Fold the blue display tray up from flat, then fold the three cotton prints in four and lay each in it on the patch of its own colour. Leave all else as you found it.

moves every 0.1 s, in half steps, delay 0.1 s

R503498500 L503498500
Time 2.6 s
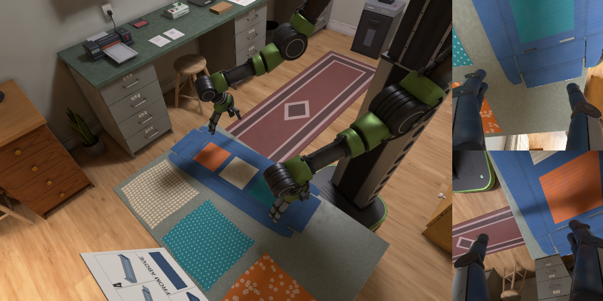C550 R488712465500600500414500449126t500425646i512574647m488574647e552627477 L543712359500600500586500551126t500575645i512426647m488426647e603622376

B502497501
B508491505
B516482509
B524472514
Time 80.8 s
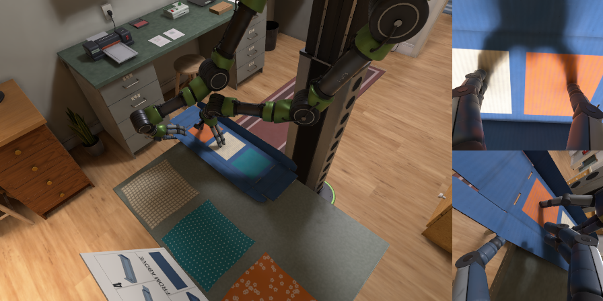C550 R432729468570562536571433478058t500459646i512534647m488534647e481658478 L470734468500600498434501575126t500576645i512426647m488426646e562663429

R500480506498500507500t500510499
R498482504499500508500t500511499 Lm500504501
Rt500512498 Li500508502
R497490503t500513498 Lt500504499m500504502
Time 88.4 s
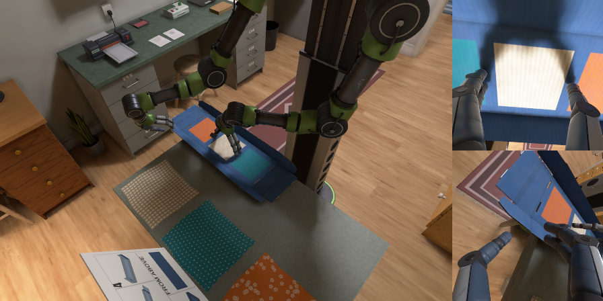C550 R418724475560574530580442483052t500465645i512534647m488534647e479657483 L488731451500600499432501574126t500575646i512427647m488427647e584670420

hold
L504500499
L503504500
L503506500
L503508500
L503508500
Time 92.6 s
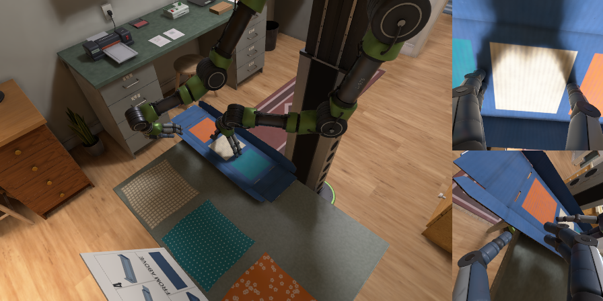C550 R431726466570563534571434476052t500465645i512534647m488534647e480656477 L488734452500600500432500573126t500576646i512425646m488425646e583670420

R528506518500500500500 Li500510503m500510503
R519496516498500504500
R513488512497500505500 Lt500498500i500510503m500510503
R511482509495500510500
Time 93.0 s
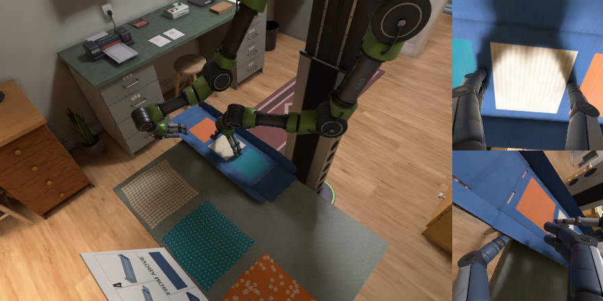C550 R435727468570563534571434476053t500464646i512534647m488534647e485660480 L488734452500600500432500574126t500576645i512425646m488425646e583670420

R512480511495500510500 Lm500511504
R514478514495500512500 Li500511504
R517478517495500512500t500503500 Lt500497502
R518478519495502515500t500505499
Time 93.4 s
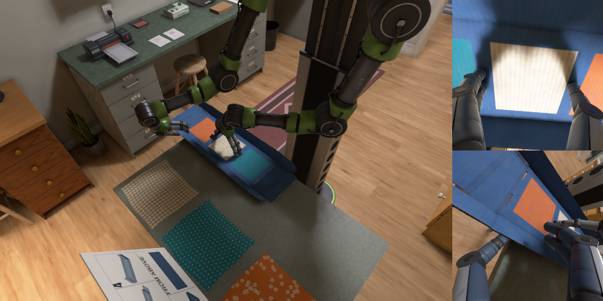C550 R437724469566569532575438479056t500461646i512534647m488534647e492664483 L488734452501600499432501574126t500576645i512425646m488425646e583670420

R520480520496502514500
R521482522495502512500t500508499
R522484523496500511500t500510499 Li500511504m500512504
R524486525496500511500t500512499 Lt500496502i500511504
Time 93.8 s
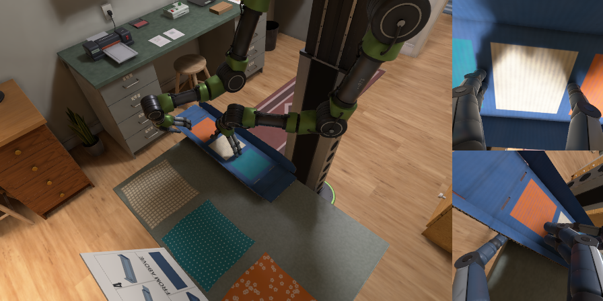C550 R440722471560574529580443481059t500458646i512534647m488534647e500667487 L488734452501600500433501574126t500576645i512426646m488426646e583670420

R525490523498502513500t500513499
R525492523498502513500t500515498 Lt500495502i500511504
R527494522499502511500t500516498
R527498522498502510500t500518498
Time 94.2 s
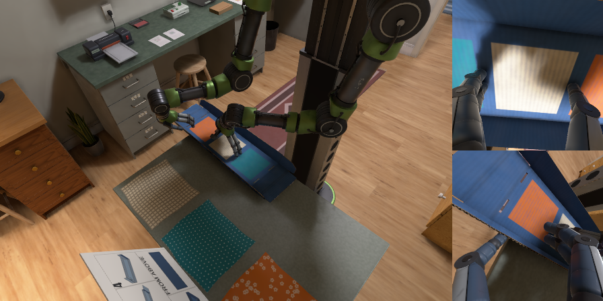C550 R443721475555579526583448483060t500457646i512534647m488534647e507669491 L488734452501600500433501574126t500576645i512426647m488426647e583670420

R525500521499502508500t500519497 Lt500494502
R521502519t500520497
R520504517t500520497
Rt500521497 L501526492
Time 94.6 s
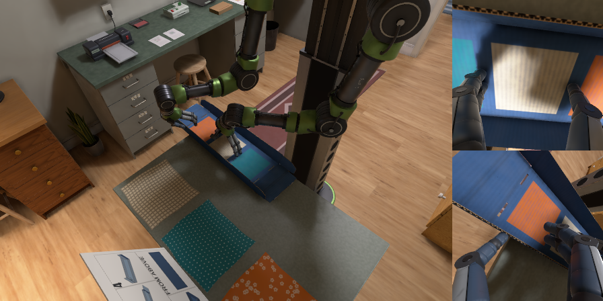C550 R445721477551583525586452485057t500460646i512534647m488534647e512670493 L488734453501600500433501574126t500576645i512426647m488426647e583670420

Lt500493503
Rt500520496
Rt500519496
Lt500492503
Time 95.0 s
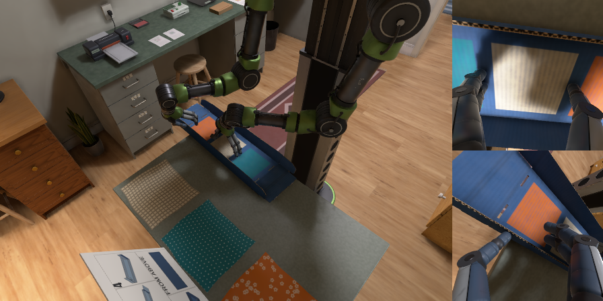C550 R445721478550583525587453485051t500466645i512534647m488534647e512670493 L488734453501600500433501574126t500576645i512426647m488426647e583670420

hold
Rt500512498
Rt500510499 Lt500492504i500512504
Rt500508499
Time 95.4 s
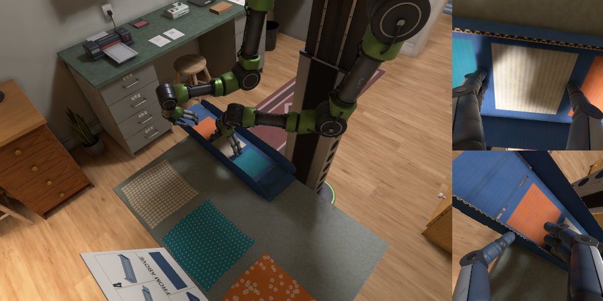C550 R446721478550583525587452484046t500471644i512534647m488534647e512670493 L488734453501600500433501574126t500576645i512426647m488426646e583670420

Rt500507500 Lt500491504
Rt500506500
Rt500505500
Rt500504500
Rt500503500 Lt500491503
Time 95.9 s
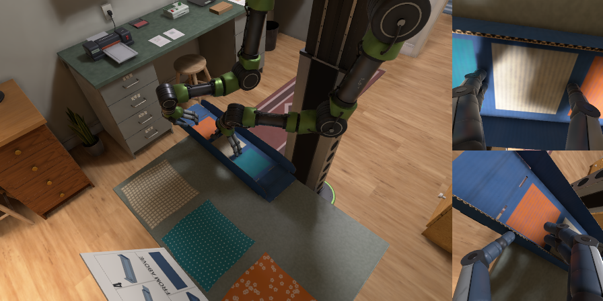C550 R446721478550583525586452484047t500470645i512534647m488534647e512670493 L488734453501600500433501574126t500576645i512426647m488426647e583670420

Rt500502500 Lt500490503
Rt500501500
Rt500500501
Rt500499500 Lt500490504
Rt500498500
Rt500498500 L501528492
Rt500497501
Rt500497501 Lt500489504
Rt500496501
Rt500496501 Lt500489505
Rt500496501
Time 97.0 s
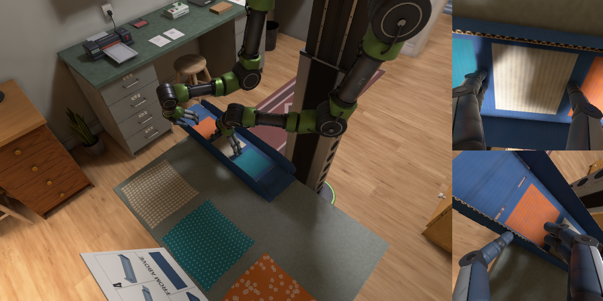C550 R446721478550583525586452484050t500467645i512534647m488534647e513670493 L488734453501600500433501574126t500576645i512426647m488426647e583670420

hold
Rt500497501 Lt500488504
hold
hold
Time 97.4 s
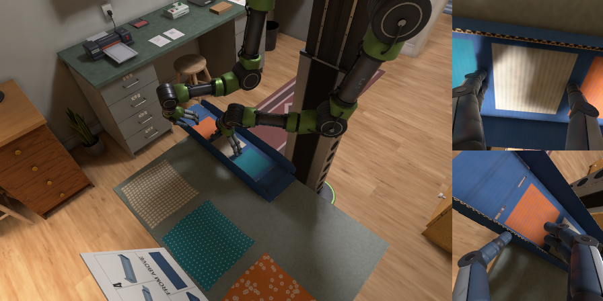C550 R446721478550583525586452484053t500464646i512534647m488534647e513670493 L488734453501600500433501574126t500575645i512426647m488426646e583670420

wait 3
Rt500499500
Lt500488504m500512504
hold
hold
Rt500500501 Li500513504
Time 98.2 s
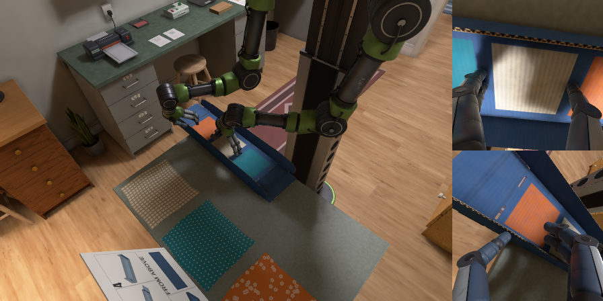C550 R446721478550583525586452484053t500464646i512534647m488534647e513670493 L488734453501600500433501574126t500575645i512426646m488426646e583670420

hold
hold
hold
Rt500501500
hold
Lt500487505
hold
Rt500501500
Lm500512505
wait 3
Lm500513504
Rt500502500
hold
hold
Lm500513503
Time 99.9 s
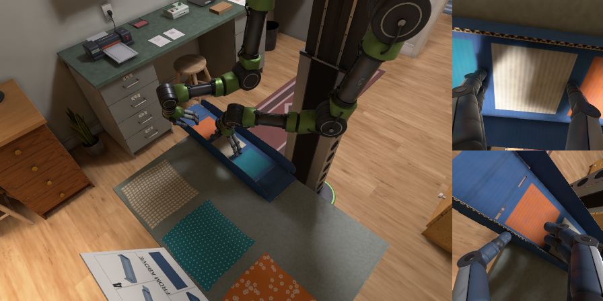C550 R446721478550583525586452484053t500464645i512534647m488534647e513670493 L488734453501600500433500574126t500575646i512426646m488426647e583670420

hold
hold
Li500513505
hold
Lt500487504m500512504
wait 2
Lt500488504
Rt500502501
Li500514504
Lm500511504
hold
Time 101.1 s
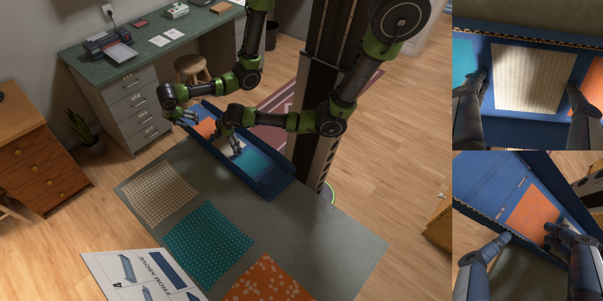C550 R446721478550583525586452484053t500464646i512534647m488534647e513670493 L488734453501600500433501574126t500574645i512426647m488427647e583670420

hold
Rt500502500 Lm500511504
Lt500489504
hold
R505506503
R499504498502502493500 Lm500510504
R492500491504502492500
R480500483505502488500
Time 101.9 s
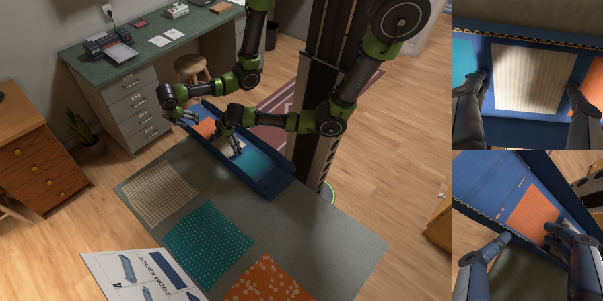C550 R445721477551582525586451484053t500464646i512534647m488534647e511670493 L488733453501600500433501574126t500575645i512426647m488427647e582670420

R475500477507502486500
R470504473507502484500t500503499
R468508472509502482500
R470514473509502482500
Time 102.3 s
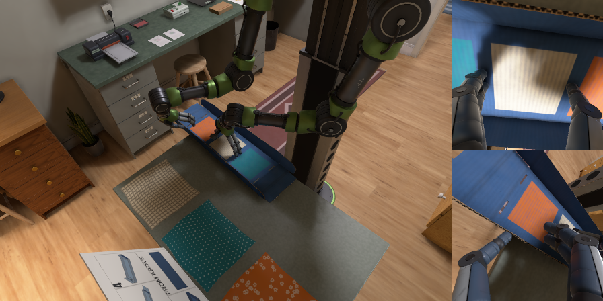C550 R441721474558577528582445481052t500465645i512534647m488534647e502668489 L488733453501600500433501574126t500574646i512426647m488427647e582670420

R472516474509500482500
R475518477508500485500t500501500 Lm500509503
R478518480507500486500t500499500 Lt500490504
R478512490499506490500t500498500 Li500513504
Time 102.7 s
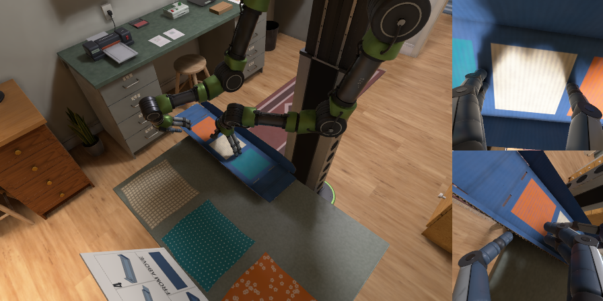C550 R438723470565570531576439478051t500467645i512534647m488534647e493664484 L488733453501600500433501574126t500575646i512427647m488427647e582670420

R476504499489514496500
R474496506483522501500
R472492508478524505500
R472492508477526504500 Lt500490504i500512503
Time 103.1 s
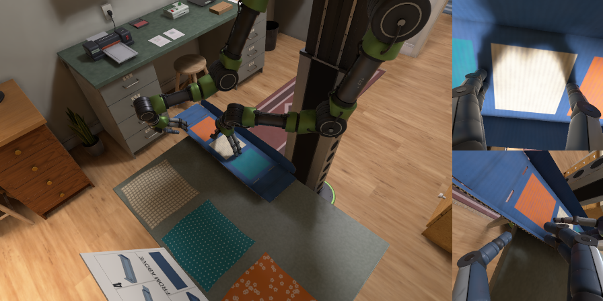C550 R434723470568571520573436476052t500465645i512534647m488534647e489663485 L488733453501600500433501574126t500575646i512427647m488427647e583670420

R474492509477526504500
R472492511478526505500 Lm500508502
R472494513480526507500
R473496520481526508500 Li500511504
